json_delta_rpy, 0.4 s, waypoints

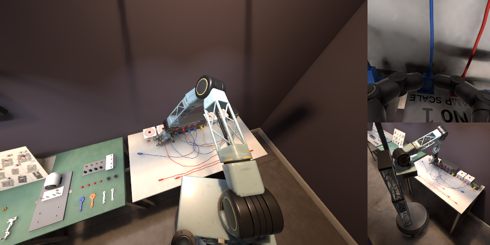R 620 416 933, 18 14 -97, -52 85 2, 13, tips 0 -20 158, 30 120 161, 0 16 161, -30 126 156. Base. Head 6 53. Camera 14 211 1993, 60 6 -80, 10 -100 0

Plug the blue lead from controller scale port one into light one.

{"arm": {"position": {"x": 0.2, "y": -1.1, "z": 2.4}, "rotation": {"roll": 0.0, "pitch": -0.5, "yaw": 0.0}, "grip": 0.19, "thumb": {"thumb_x": 0.0, "thumb_y": -9.3, "thumb_z": -0.4}, "index": {"index_x": 0.0, "index_y": 2.0, "index_z": -2.0}, "middle": {"middle_x": 0.0, "middle_y": 10.8, "middle_z": -1.3}, "ring": {"ring_x": 0.0, "ring_y": -0.6, "ring_z": -0.5}}, "base": {"forward": 0.2, "left": 0.0, "turn_left": 0.0}}
